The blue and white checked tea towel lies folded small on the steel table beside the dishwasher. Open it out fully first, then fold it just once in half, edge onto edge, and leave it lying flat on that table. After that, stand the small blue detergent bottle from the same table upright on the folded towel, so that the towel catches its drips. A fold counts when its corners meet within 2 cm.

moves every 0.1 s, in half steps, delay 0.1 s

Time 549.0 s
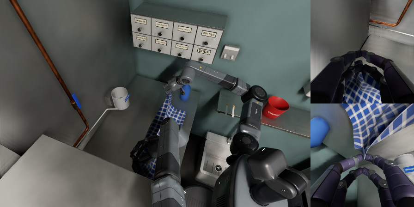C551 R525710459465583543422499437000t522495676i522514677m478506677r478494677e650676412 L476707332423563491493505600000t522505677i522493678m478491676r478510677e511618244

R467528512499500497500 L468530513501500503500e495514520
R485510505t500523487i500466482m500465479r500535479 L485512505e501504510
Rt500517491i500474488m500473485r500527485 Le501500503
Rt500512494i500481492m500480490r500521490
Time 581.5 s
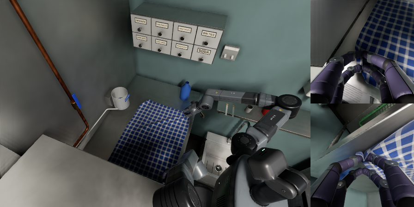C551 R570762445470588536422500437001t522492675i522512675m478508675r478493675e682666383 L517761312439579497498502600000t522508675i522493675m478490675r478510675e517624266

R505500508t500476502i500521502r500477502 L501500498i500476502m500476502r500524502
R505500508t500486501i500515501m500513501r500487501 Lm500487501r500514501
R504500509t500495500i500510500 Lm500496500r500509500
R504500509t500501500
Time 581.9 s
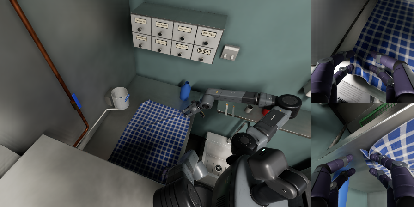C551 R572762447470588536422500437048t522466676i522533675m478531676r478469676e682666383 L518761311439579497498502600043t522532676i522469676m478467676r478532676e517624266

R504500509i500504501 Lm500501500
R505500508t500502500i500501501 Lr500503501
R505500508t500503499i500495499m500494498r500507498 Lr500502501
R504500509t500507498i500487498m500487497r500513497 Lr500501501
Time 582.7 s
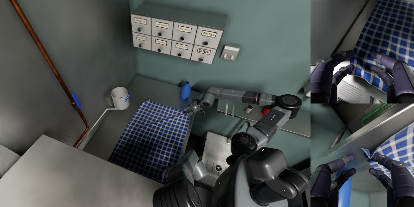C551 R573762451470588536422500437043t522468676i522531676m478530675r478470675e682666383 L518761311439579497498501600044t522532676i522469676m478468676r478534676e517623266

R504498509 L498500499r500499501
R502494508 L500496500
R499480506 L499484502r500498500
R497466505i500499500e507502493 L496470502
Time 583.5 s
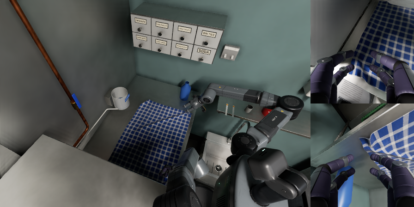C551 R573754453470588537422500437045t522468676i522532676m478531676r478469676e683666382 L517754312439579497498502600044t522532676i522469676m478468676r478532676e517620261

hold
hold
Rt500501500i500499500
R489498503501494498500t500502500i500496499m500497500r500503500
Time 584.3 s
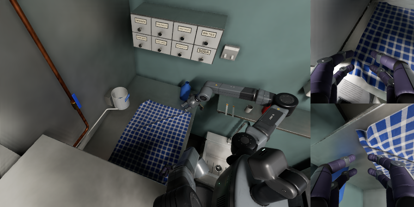C551 R564752455471590533432505427035t522472675i522526675m478527675r478473675e677667390 L517754312439579497498502600044t522532676i522469676m478468676r478532676e517620260

R432488512501468487500r500497501e451522557
R432488512502468489500
R429486513502470489500
R430488511501470487500
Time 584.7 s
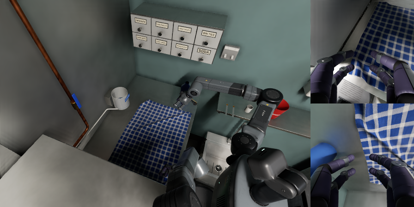C551 R548749457472592526453511413040t522470676i522529676m478529676r478471676e664672402 L517754312439579497498502600044t522532676i522469676m478468676r478532676e517620260

R429488513503468488500
R431488514503468488500
R432490512501470487500
R434496511500470488500
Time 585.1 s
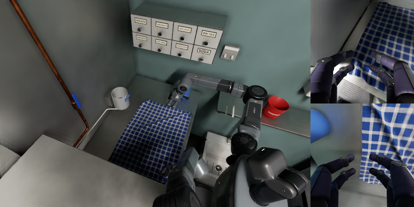C551 R533747460476595521477515404040t522470676i522529676m478529676r478470676e649677412 L517754312439579497498502600044t522532676i522469676m478468676r478532676e517620260

R438502513499470490500
R441508513497470489500
R443514512497470486500
R442514514497470486500
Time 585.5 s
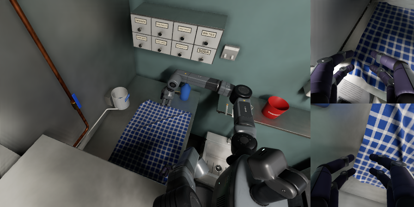C551 R519749462481597513502513401040t522470676i522529676m478529676r478470676e632683419 L517754312439579497498502600044t522532676i522469676m478468676r478532676e517620260

R441514513497470489500
R442514511497470489500e418516511
R443512512496470488500e414510506
R442512514496470488500e408514500
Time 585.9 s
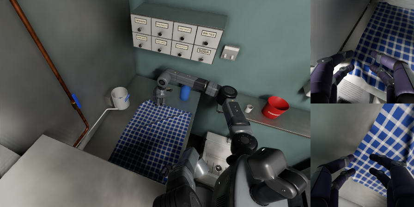C551 R507752465489599505526508404040t522470676i522529676m478529676r478470676e612687421 L517754312439579497498502600044t522532676i522469676m478468676r478532676e517620260

R443514512497470489500e406516496
R443516512498470487500e406506489
R448512512497472489500e403502485
R459508510498478492500e423500483
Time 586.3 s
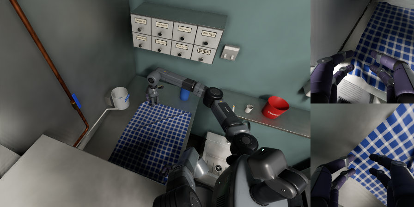C551 R496755467497600501546502411040t522470676i522529676m478529676r478470676e596689419 L517754312439579497498502600044t522532676i522469676m478468676r478532676e517620260

R474506505500486496500e449504487
R489502503501494498500e478502494
R499502502503498499500
hold
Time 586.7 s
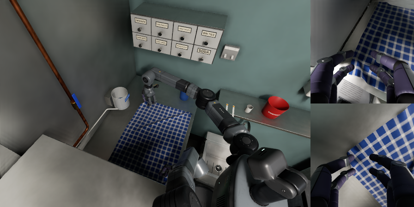C551 R491756468500600500554500416040t522470676i522529676m478529676r478470676e583689416 L517754312439579497498502600044t522532676i522469676m478468676r478532676e517620260

R500498500
R498500499
R499512497
R501526498
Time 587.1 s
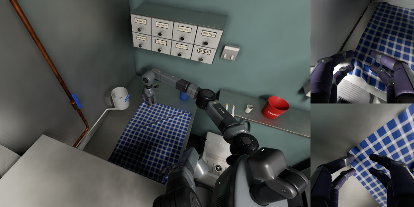C551 R491757468500600500554500416040t522470676i522529676m478529676r478470676e583690416 L517754312439579497498502600044t522532676i522469676m478468676r478532676e517620260

R502532501
R500532500
R500522500
R500514500
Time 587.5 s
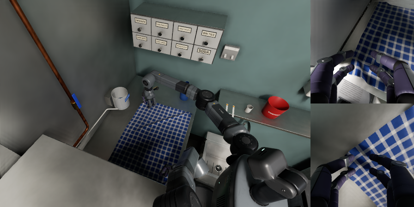C551 R491764468500600500554500416040t522470676i522529676m478529676r478470676e583691416 L517754312439579497498502600044t522532676i522469676m478468676r478532676e517620260

hold
hold
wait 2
Rt500504500i500495500m500495500r500505500
hold
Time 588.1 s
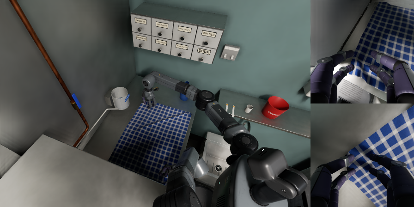C551 R491764468500600500554500416040t522470676i522529676m478529676r478471676e583692416 L517754312439579497498502600044t522532676i522469676m478468676r478532676e517620260

Rt500504500i500495500m500495500r500505500
Rt500504500i500495500m500495500r500505500
Rt500504500i500495500m500495500r500505500
Rt500504500i500495500m500495500r500505500
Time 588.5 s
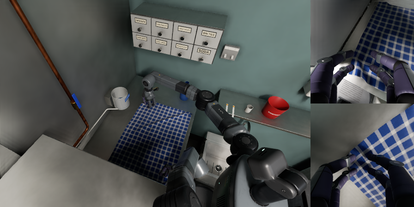C551 R491765468500600500554500416028t522476676i522523676m478523676r478477676e583692416 L517754312439579497498502600044t522532676i522469676m478468676r478532676e517620260

Rt500504500i500495500m500495500r500505500
Rt500504500i500495500m500495500r500505500
Rt500504500i500495500m500495500r500505500
Rt500504500i500495500m500495500r500505500
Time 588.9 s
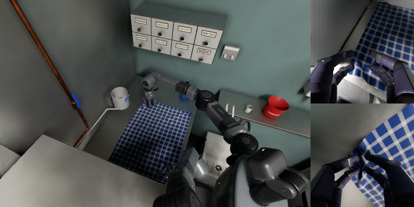C551 R491765468500600500554500416017t522481676i522517676m478517676r478483676e583692416 L517754312439579497498502600044t522532676i522469676m478468676r478532676e517620260

Rt500504500i500495500m500495500r500505500
Rt500504500i500495500m500495500r500505500
Rt500504500i500495500m500495500r500505500
Rt500504500i500495500m500495500r500505500
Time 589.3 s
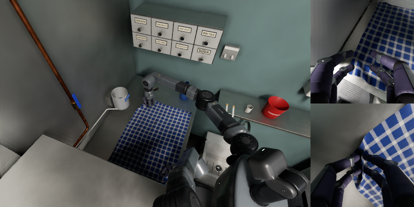C551 R491764468500600500554500416006t522486676i522511676m478512676r478489676e583692416 L517754312439579497498502600044t522532676i522469676m478468676r478532676e517620260

Rt500504500i500495500m500495500r500505500
Rt500504501i500494500m500494500r500506500
Rt500505500i500494499m500493499r500507499
Rt500507500i500493499m500497499r500503499
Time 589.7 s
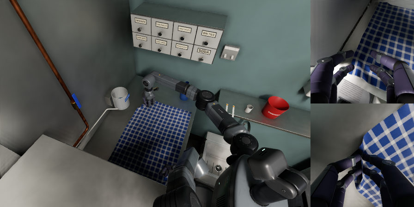C551 R491764468500600500554500416000t522489677i522508677m478510677r478490677e583692416 L517754312439579497498502600044t522532676i522469676m478468676r478532676e517620260

Rt500507497i500490496m500490496r500510496
Rt500516492i500476488m500476488r500524488
Rt500525486i500464478m500464479r500536479
Rt500528485i500461476m500460476r500539476
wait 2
R501496498503500502500
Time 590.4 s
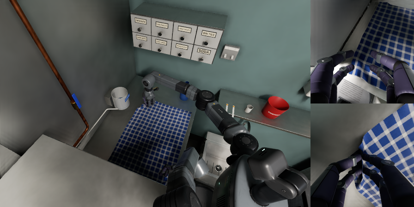C551 R491764468500600500554500416000t522490677i522508678m478510677r478491677e583692416 L517754312439579497498502600044t522532676i522469676m478468676r478532676e517620260

R502484497509500505500
R504466493517500510500
R507452488521500515500
R508444486524500517500
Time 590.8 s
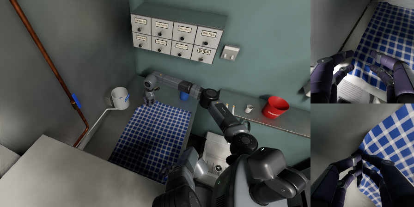C551 R491759467494599510554511417000t522490677i522508678m478509677r478491677e590691418 L517754312439579497498502600044t522532676i522469676m478468676r478532676e517620260

R507444488526500516500
R506448490526500516500
R505452489524500515500
R504462490517500510500
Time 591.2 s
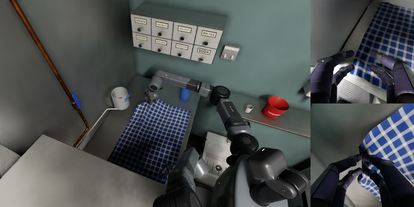C551 R493747465482594529551534421000t522490677i522508678m478509677r478491677e606687421 L517754312439579497498502600044t522532676i522469676m478468676r478532676e517620260

R503474495509500508500
R501488498
hold
hold
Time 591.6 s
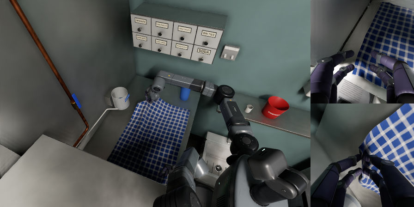C551 R493742465477591535549542424000t522490677i522508678m478509677r478491677e612685421 L517754312439579497498502600044t522532676i522469676m478468676r478532676e517620260

hold
hold
R502500501
hold
hold
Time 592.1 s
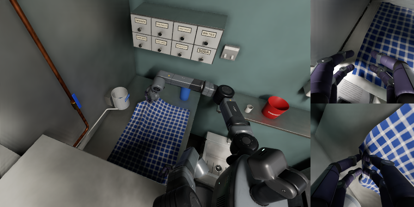C551 R493743465477591535549542424000t522490677i522508678m478509677r478491677e612685421 L517754312439579497498502600044t522532676i522469676m478468676r478532676e517620260

hold
hold
R501502498507500504500
R501504498512500507500
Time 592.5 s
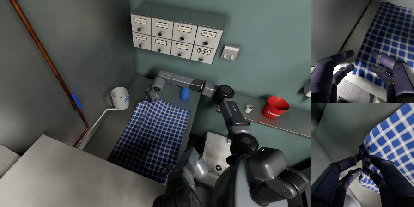C551 R493743465476590537549544424000t522490677i522508678m478509677r478491677e613685421 L517754312439579497498502600044t522532676i522469676m478468676r478532676e517620260

R503508495520500510500
R503510495524500515500
R504512493527500517500
R504516493526500516500
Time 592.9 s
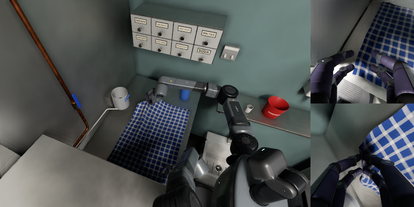C551 R493745465467579551543561433000t522490677i522508677m478509677r478491678e620685420 L517754312439579497498502600044t522532676i522469676m478468676r478532676e517620260

R504522490519500512500
R506528487510500506500
R507534485500500500500
R509538485491500495500
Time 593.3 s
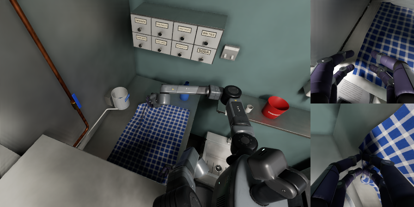C551 R494751462463573558540568439000t522490677i522508677m478509677r478491678e624685420 L517754312439579497498502600044t522532676i522469676m478468676r478532676e517620260

R511536486485500491500
R511532486478500486500
R509528485474500484500
R508526484474500484500
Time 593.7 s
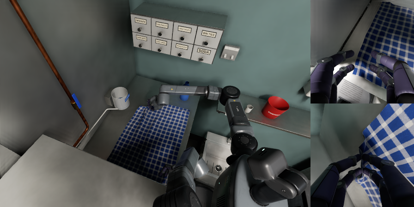C551 R497759459471584546545554429000t522490677i522508677m478509677r478491677e621687420 L517754312439579497498502600044t522532676i522469676m478468676r478532676e517620260

R506518487478500486500
R502512492485498491500
hold
R503500499498500499500
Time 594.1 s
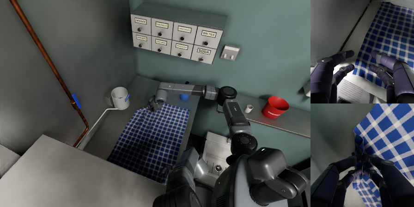C551 R498762456477591536549542424000t522490677i522508677m478509677r478491677e618688421 L517754312439579497498502600044t522532676i522469676m478468676r478532676e517620260

R501498498
hold
hold
hold
R495500509493500496500
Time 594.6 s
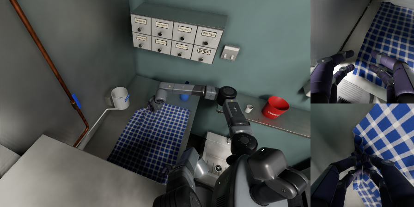C551 R498762456477591535549542424000t522490677i522508677m478509677r478491677e618688421 L517754312439579497498502600044t522532676i522469676m478468676r478532676e517620260

R487500518486500492500
R477498526480500487500
R473500533476500485500
R472500534474500484500e416502495
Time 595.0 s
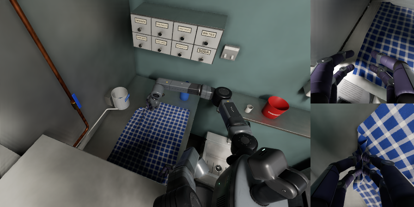C551 R495762460484596524552529420000t522490677i522508677m478509677r478491677e610689421 L517754312439579497498502600044t522532676i522469676m478468676r478532676e517620260

R475502534477500484500e408502490 Le505496503
R476502532481500486500
R482512529481502488500
R486510527486502492500
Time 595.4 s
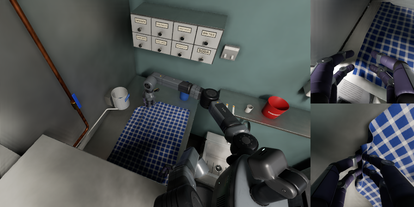C551 R489763468497600504554505416000t522490677i522508678m478509677r478491677e585691417 L517754312439579497498502600044t522532676i522469676m478468676r478532676e517619261

R490508520493500493500
R495504509496500495500
hold
R501504503502500501500
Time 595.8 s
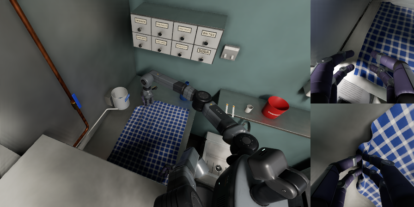C551 R488764470501600499554499416000t522490677i522508678m478509677r478491677e577691413 L517754312439579497498502600044t522532676i522469676m478468676r478532676e517619261

hold
R502504501
Rt500527485m500462477r500538477
R501504503t500516490i500475485m500474485r500526485
R500504504t500496497i500501495m500500495r500500495
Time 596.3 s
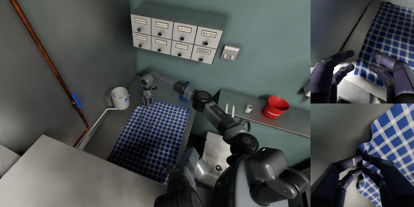C551 R488764470500600500555500416000t522490677i522508677m478509677r478491677e577691414 L517754312439579497498502600044t522532676i522469676m478468676r478532676e517619261

R499504506t500481499i500520498m500519498r500481498
R498502508t500479501i500525500m500523500r500477500
R497500505t500483501i500522502r500479502
R498500503t500495500r500491501
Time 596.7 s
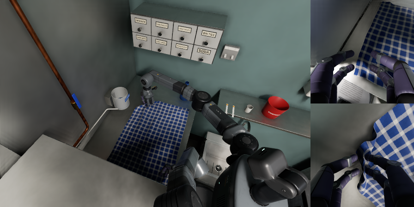C551 R487764471500600500554500416029t522474676i522522675m478522675r478478675e576691413 L517754312439579497498502600044t522532676i522469676m478468676r478532676e517619261

R498500503i500506500m500505500r500498500
R497500505m500504500
R497502505i500501500m500502500
R497502505i500498500
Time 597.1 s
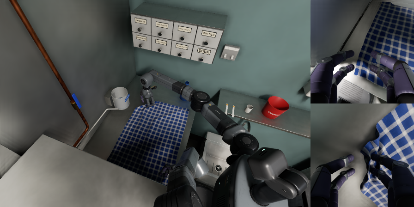C551 R487764472500600500554500416046t522469676i522534676m478533676r478469676e573691412 L517754312439579497498502600044t522532676i522469676m478468676r478532676e517619261

R497500505i500497500
R497500505i500497500m500499500
R497502505m500498500
R497500505
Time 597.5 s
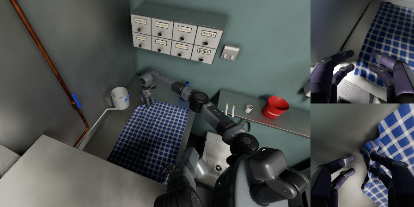C551 R486764473500600500554500416044t522469676i522531676m478534676r478469676e572691411 L517754312439579497498502600044t522532676i522469676m478468676r478532676e517619261

R497500505m500498501
R496498507m500498501
R494484510
R490468513m500498500
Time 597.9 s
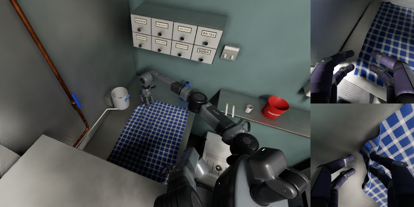C551 R485764474500600500554500416043t522469676i522531676m478532676r478469676e569690410 L517754312439579497498502600044t522532676i522469676m478468676r478532676e517619261

R490462513
R493466512m500500499
R496482507
hold
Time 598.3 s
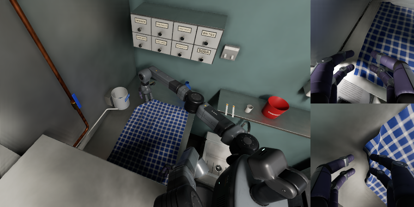C551 R483757477500600500554500416043t522469676i522531676m478530676r478469676e562686406 L517754312439579497498502600044t522532676i522469676m478468676r478532676e517619261

hold
hold
R503504488
R505508473500496500500
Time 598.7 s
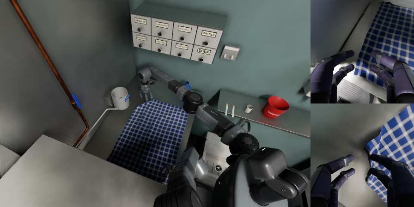C551 R483757478500600500554500416043t522469676i522531676m478530676r478469676e561686405 L517754312439579497498502600044t522532676i522469676m478468676r478532676e517619261

R508514465
R509518463500496500500
R506524475
R502524489
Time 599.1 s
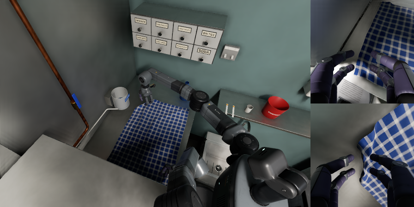C551 R485760471500600501557501418043t522469676i522531676m478530676r478469676e573689412 L517754312439579497498502600044t522532676i522469676m478468676r478532676e517619261

R499522497
R500516500
R500508500
hold
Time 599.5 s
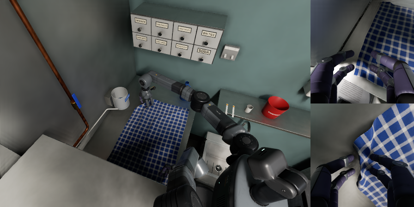C551 R485765469500600500557500418043t522469676i522531676m478530676r478469676e574691412 L517754312439579497498502600044t522532676i522469676m478468676r478532676e517619261

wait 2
Ri500500501
hold
Rt500505500i500496500m500496500r500505500
R500502500i500495500
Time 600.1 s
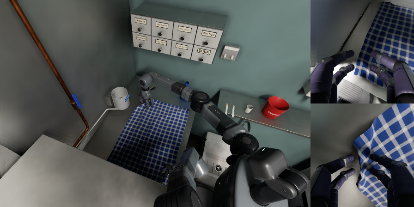C551 R485765469500600500557500418042t522469676i522530676m478530676r478469676e574691412 L517754312439579497498502600044t522532676i522469676m478468676r478532676e517619261

Rt500505500i500495500m500496500r500505500
Rt500505500i500495500m500496500r500505500
Rt500505500i500495500m500496500r500505500
Rt500505500i500495500m500496500r500505500
